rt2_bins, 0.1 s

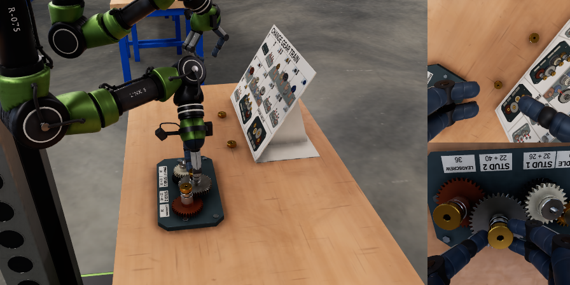R 356 -110 86, 1 3 -100, -7 100 3, 18, tips 0 -18 145, 12 18 146, -12 16 146. L 418 202 251, 0 0 -100, 85 52 0, 38, tips 0 28 130, 12 -27 130, -12 -27 131. Base. Camera 327 -951 698, 8 84 -53, 99 -10 -2

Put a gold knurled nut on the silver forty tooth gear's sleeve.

0 128 128 128 128 128 128 214 128 127 128 128 130 128 128 130 128 128 128 128 128 128 128 180 128 128 128 128 128 128 128 128 128 128 128 128
